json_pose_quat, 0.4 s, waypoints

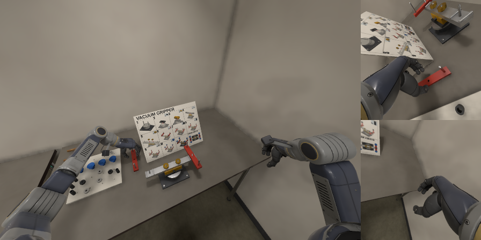R 394 -391 243, 0 0 -100, 92 -39 0, 44, tips 15 18 124, 24 76 125, 6 76 125, -10 40 66, -21 39 59. L 587 256 59, 0 0 -100, -34 94 0, 40, tips 15 -19 125, 24 -74 126, 6 -74 126, -10 -40 66, -21 -39 59. Base. Camera 120 -6 678, 79 -5 -61, -7 -100 0
{"right": {"position": [0.394, -0.391, 0.243], "rotation": [0.001, 0.833, 0.553, 0.002], "gripper": 0.044, "thumb": [0.015, 0.018, 0.124], "index": [0.024, 0.076, 0.125], "middle": [0.006, 0.076, 0.125], "ring": [-0.010, 0.040, 0.066], "little": [-0.021, 0.039, 0.059]}, "left": {"position": [0.587, 0.256, 0.059], "rotation": [0.002, -0.174, 0.985, 0.000], "gripper": 0.040, "thumb": [0.015, -0.019, 0.125], "index": [0.024, -0.074, 0.126], "middle": [0.006, -0.074, 0.126], "ring": [-0.010, -0.040, 0.066], "little": [-0.021, -0.039, 0.059]}, "base": [0.000, 0.000, 0.000]}

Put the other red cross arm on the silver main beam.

{"right": {"middle": [0.006, 0.077, 0.125]}, "left": {"position": [0.588, 0.256, 0.014], "rotation": [0.001, -0.174, 0.985, 0.000], "gripper": 0.041, "ring": [-0.010, -0.040, 0.065]}}
